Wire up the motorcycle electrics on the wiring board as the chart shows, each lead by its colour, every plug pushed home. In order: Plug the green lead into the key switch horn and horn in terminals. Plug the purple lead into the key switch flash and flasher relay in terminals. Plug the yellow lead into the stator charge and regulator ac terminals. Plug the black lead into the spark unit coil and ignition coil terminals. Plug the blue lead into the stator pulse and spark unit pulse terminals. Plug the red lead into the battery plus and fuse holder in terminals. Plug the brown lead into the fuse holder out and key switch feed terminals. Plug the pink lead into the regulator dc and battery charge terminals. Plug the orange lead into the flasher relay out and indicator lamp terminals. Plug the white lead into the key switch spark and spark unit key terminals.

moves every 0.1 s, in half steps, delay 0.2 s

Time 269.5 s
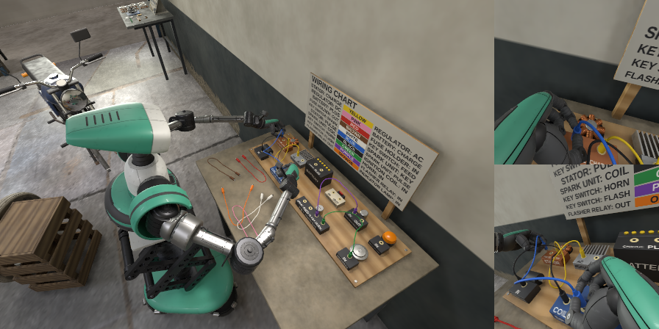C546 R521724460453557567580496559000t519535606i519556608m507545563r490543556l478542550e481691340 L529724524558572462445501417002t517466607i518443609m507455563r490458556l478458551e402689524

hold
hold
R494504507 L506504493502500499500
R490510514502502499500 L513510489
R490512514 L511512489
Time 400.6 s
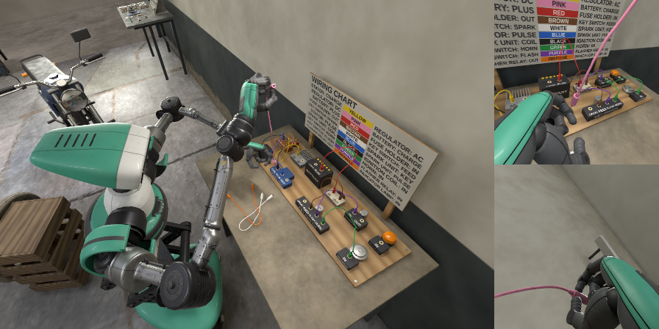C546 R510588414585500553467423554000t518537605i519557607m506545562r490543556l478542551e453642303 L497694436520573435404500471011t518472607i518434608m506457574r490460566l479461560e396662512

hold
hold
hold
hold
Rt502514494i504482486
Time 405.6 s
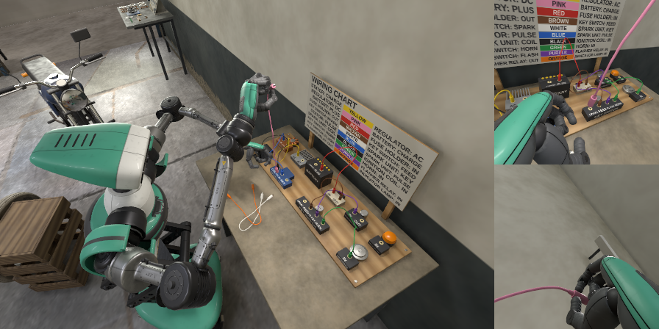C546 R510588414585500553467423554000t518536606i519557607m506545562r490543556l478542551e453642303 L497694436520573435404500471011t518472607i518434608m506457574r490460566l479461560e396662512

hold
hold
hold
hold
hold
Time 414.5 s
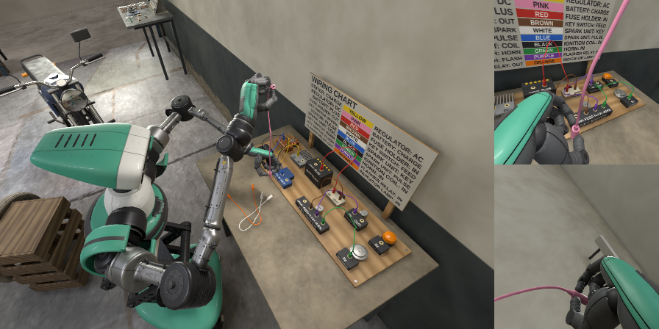C546 R510588414585500553467423554000t518536606i519556607m506545562r490543556l478542551e453642303 L506691422520573435404500471005t518467607i518438608m506457574r490460566l479461560e410658506

Lt500498500i501506500
Lt500498498i500503497m500500499r500500499
Lt501490494i502509493m500500497r500500497l500500498
Lt502483490i503515489l501500497
Lt502483490i503516489m500500497r500500497
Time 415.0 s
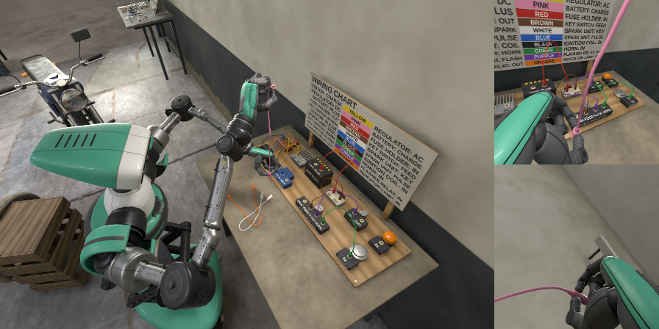C546 R510588414585500553467423554000t518536606i519556607m506545562r490543556l478542551e453642303 L506692422520573435404500471002t517467606i518443608m506457574r490460566l479461559e410659506

Lt502482490i503518488m500500497r500500497l501499497
Lt502486493i502515491m500500497r500500497
Lt501491496i501511494m500500497r500500497l500500498
Lt502493497i501509495m500500497r500500497l500500498
Lm500500497l500500498
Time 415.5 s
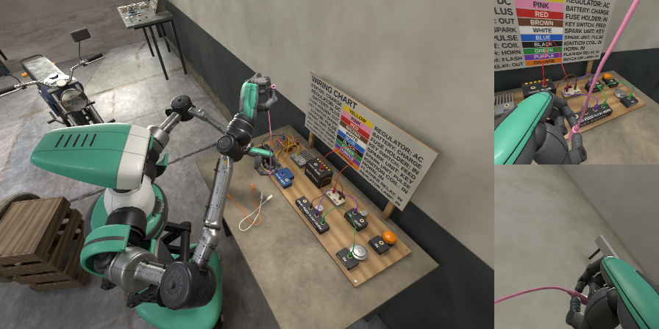C546 R510588414585500553467423554000t518536606i519556607m506545562r490543556l478542551e453642303 L506692422520573435404500471000t517465605i519444608m506456569r490460561l479460555e410659506

Lm500500497r500499497l500499498
hold
Lm500499498l500499499
Lt501492497r499499499l500499499
Lt501491496i502510494m500499499
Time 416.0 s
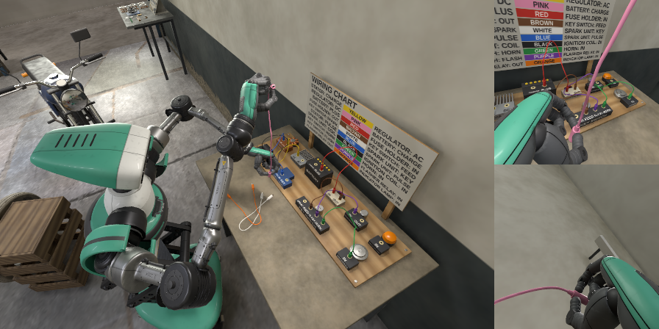C546 R510588414585500553467423554000t518536606i519556607m506545562r490543556l478542551e453642303 L506692422520573435404500471000t518465605i518444608m506456564r491459557l479459552e410659506

Lr499498499
R500500500 L500498500
R499510496505498503500 L499490502503500497500t501490496i502511494
R498520491510498509500 L499480504506498491500i502511493
R500534485516496517500 L498468508512498487500t501489495
R499544479521496522500e510556486 L499458512515496481500
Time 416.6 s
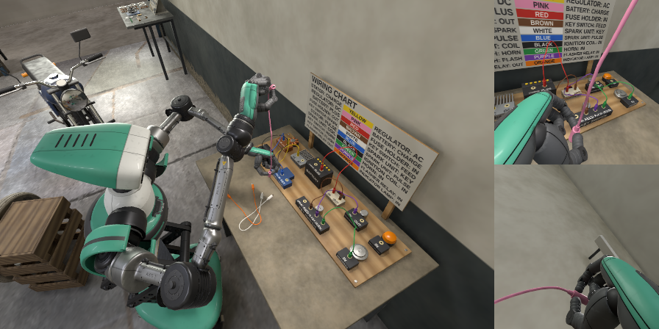C546 R509589414585501553468421552000t518536606i519556607m506545562r490543556l478542551e454646302 L506690423521574436404502471001t518465606i518444608m506455563r490457556l478458551e410658506

R501560473528494528500e510576484 L498448516521496477500i502512493
R500570471533492532500 L495442517524496473500
R503582466538492537500 L495434517527494470500i500512492
R502586463539492540500 L497430518530494467500t503489495
R500588463540490542500 L497428520530494467500
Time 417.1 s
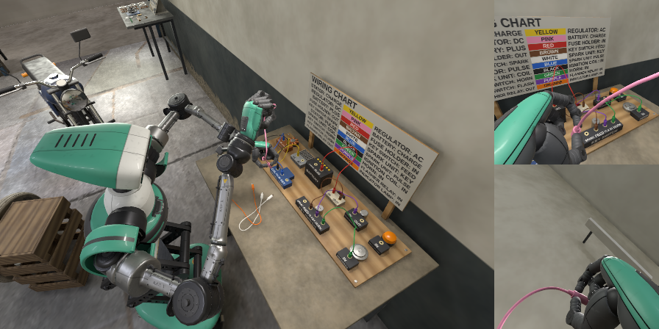C546 R509603408581507559485406532000t518536606i519556607m506545562r490543556l478542551e456666299 L506679427537578449408525470000t516464605i526446608m506455563r490457556l478458551e407656507

R499588466541490540500e481604495 L494428521530494467500t505487494i503514491
R501590473541492540500e475600501 L494428521530494467500t503490495i502511493m500500499e487484503
R501590480540492542500e473598509 L497430520530494467500e487484501
R501586488540490542500e470596519 L499430520530494467500t502489495i503512492
R499586498540490542500e468592527 L499434520530494467500t502488495
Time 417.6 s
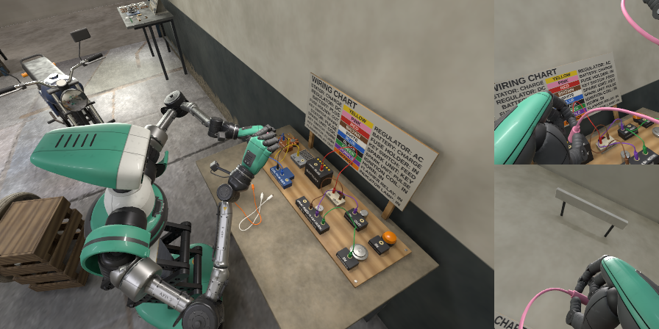C546 R509626400572513568519402498000t518536606i519556607m506545562r490543556l478542551e451692298 L506660433562574473422557476001t518465606i518444608m506455563r490457556l478458551e404652507

R498588508541492540500e465588536 L497434518530494465500t502486494i503514491
R497592518540492542500 L496436514530494465500t502485493i503515490
R495592528540490542500 L498432508530494467500t503484491i504516488
R494588538541490540500 L501430504528494466500t503483490i504518487
R494586546541492540500e452574572 L502430501528494466500
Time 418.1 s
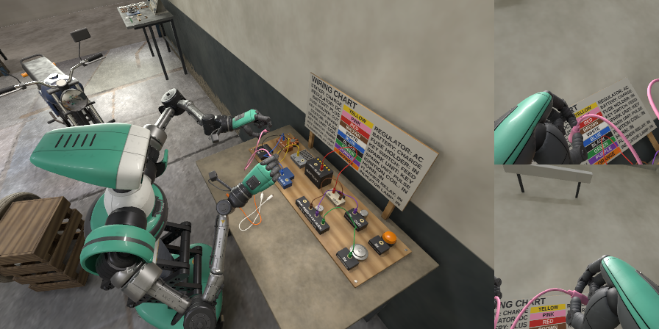C546 R508648401561511578554422469000t518536606i519556607m506545562r490543556l478542551e442715307 L506643438582556494443582491000t518465606i519444608m506455562r490457556l478458551e403651507

R493584550540492542500e452562572 L501434496530494467500
R492584552540490542500e446554570 L500432492530494465500
R491584549539490540500e450542555 L499432487530496465500
R490580545536492537500e467524530 L500430484530496465500
R489574541532494534500e481514516 L500430484528494466500
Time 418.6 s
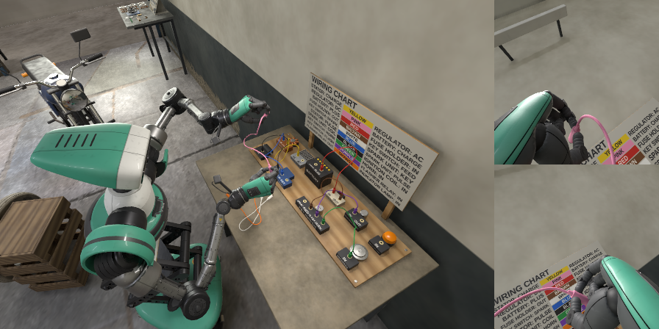C546 R506670413552502586579461453000t518536606i519556607m506545562r490543556l478542551e429730324 L507624438595529510469594513000t519465606i519444608m506455562r490457556l478458551e405648506

R491564535529494531500e479514517 L500432484528494466500
R492552529522494525500e473516522 L500432485530494467500
R494538523516496517500e476512520 L501432488530494465500
R494524515511498511500e484508514 L501432488530496465500
R498512508e492504508 L503436488527496468500
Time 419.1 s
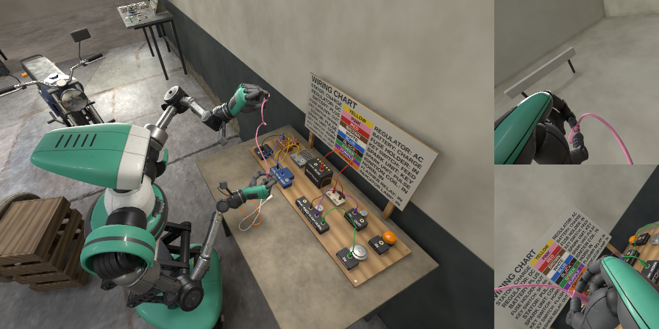C546 R504686422547493588588495452000t518536606i519556607m506545562r490543556l478542551e422734329 L507606434598497519496593537000t519465605i519444608m506455562r490457556l478458551e409645503

R499504502501498502500 L503440488524496471500
L503450490521496475500
L500460494516498479500e506490491
L499470498512498485500
L499478498509498490500t500488495i503514491
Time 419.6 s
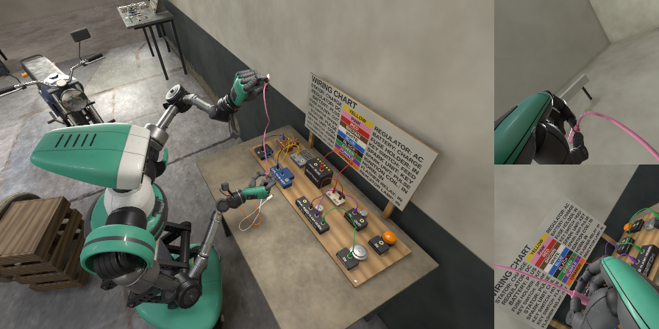C546 R503688423547491588588501453000t518536606i519556607m506545562r490543556l478542551e421735330 L507590431593469519516581557000t519465605i519444608m506455562r490457556l478458551e412643500

Lt499492497i502510493m500499499r500499499l500499499
L501498498501500498500t500494498i502509494m500499500
L500500500
Lt501492497m500500501
hold
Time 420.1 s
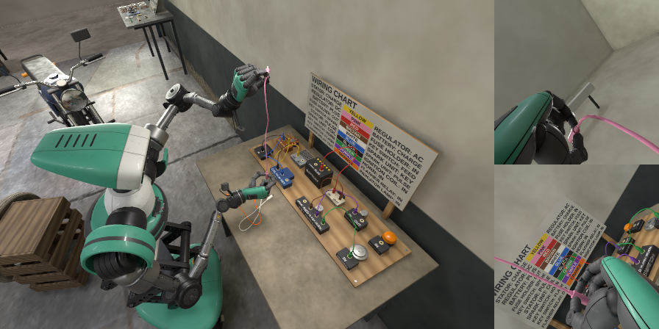C546 R503688423547491588588500453000t518536606i519556607m506545562r490543556l478542551e422735330 L507586431591462518520577561002t518466606i519444608m506454562r490456555l478457550e412642500

hold
Rt501508496i502490494
Rt500501500i500499500
Rt500499500i500501500
Rt500499500i500502500
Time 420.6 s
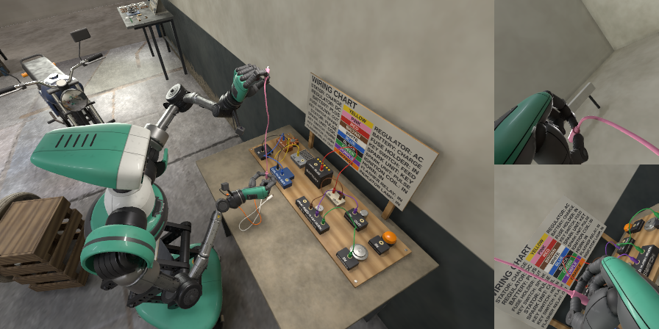C546 R503688423547491588588500453001t518535606i519556607m506545562r490543556l478542551e422735330 L507586431591462518520577561002t518466606i519444607m506454563r490456555l478457550e412642500

Rt500498500i500502499
Rt500497500i500502500
Rt500492500i499509500m500499504r500499502l500499503
Rt500494499m500498507r500498506
Rt499497500m500498507r500499505l501498506 Li501508495r500500501l501501501
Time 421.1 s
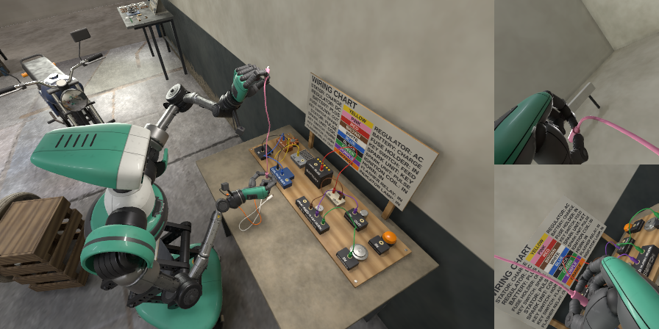C546 R503688423547491588588500453005t518532607i518559607m506545562r490543556l478542551e422735330 L507586431591462518520577561002t518466607i519445607m506454563r490456555l478457550e412642500

Rm500500506l500499503
Rm500500505r500500502l500500503
Rr500500502l500500502
R497498497r500500502
R494498490r500500502l501500501
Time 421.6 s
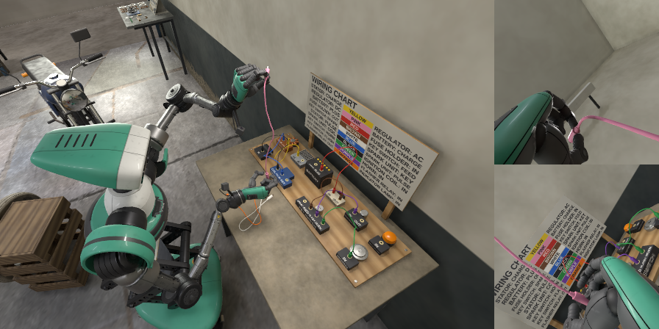C546 R503688423547491588588500453014t517527607i517568608m506543573r490541562l478540557e422735330 L507586431591462518520577561002t518466607i519444607m506454563r490457556l478458551e412642500

R492500483496500501500l501500501
R491500481490500506500r500499501e512492472
R491498481483500510500r500499501l500499501e529482469
R493498486475500514500r500499501e538476475
R494498490469500516500e543474487
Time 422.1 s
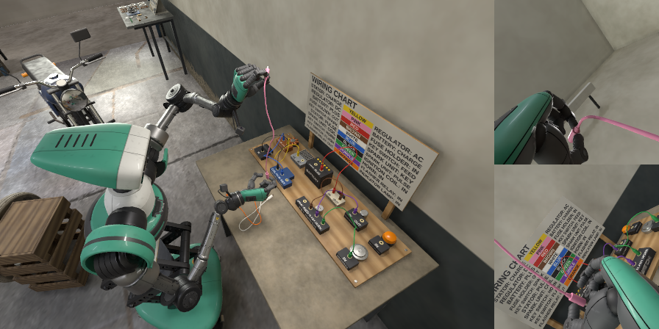C546 R502688421547495588588500453014t517527607i517568608m506543574r490541565l479540559e422734327 L507586431591462518520577561002t518466607i519444607m506454563r490457556l478458551e412642500

R494496492464500519500e546472498
R492500490459500522500e550468507
R492500490456500525500e557460511
R492500490451500526500e564448515
R494498490451500526500e567442520
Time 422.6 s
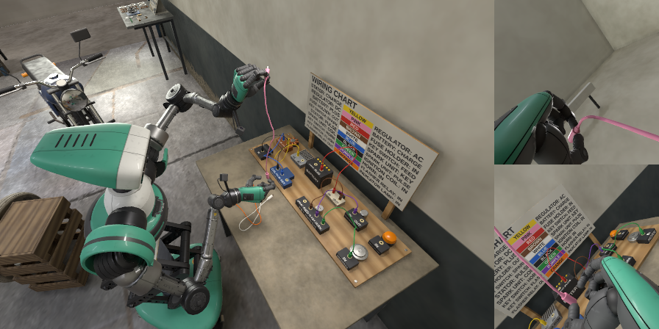C546 R500689417545530584588501453014t517527607i517568608m506543574r490540566l478539559e435726324 L507586431591462518520577561002t518466607i519444607m506454563r490457556l478458551e412642500

R496500491456500523500e564436517
R496500493461500521500e558436509
R496498493469500516500e546442504
R498500493478498513500e532456503 Lt500491496i501508496
R499502496487498509500
